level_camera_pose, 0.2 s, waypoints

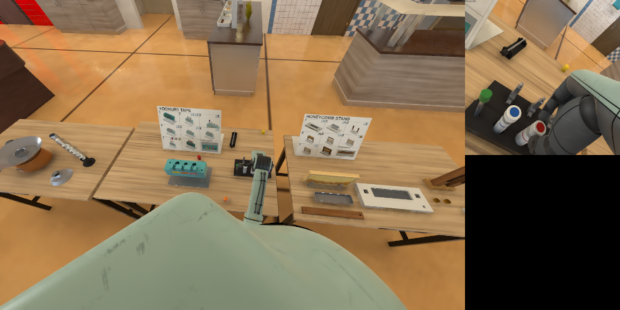R 130 806 483, 0 100 0, 15 0 99, 15, tips 20 32 149, 20 80 150, 8 52 90, -13 48 80. Base. Head 53 55. Camera 902, 0 82 57, 100 0 0
R532701371500600500515500599015t500500500i500500500m500500500r500500500 B500500500 E500500

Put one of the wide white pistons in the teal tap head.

R532701370500600500515500599010t499503500i501496500 E499500
